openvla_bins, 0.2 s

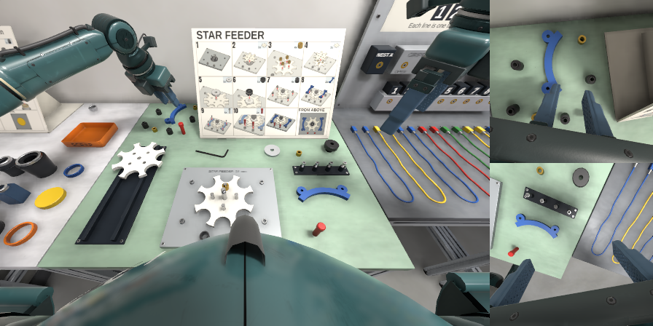R 285 -86 302, -1 65 76, 82 -43 38, 110. L -241 -200 556, 14 33 93, 94 26 -23, 32. Base. Head 0 49. Camera 377, 0 -66 -75

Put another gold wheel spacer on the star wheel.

128 128 128 128 128 128 255 141 106 152 129 128 128 74 128 128 128 128 128
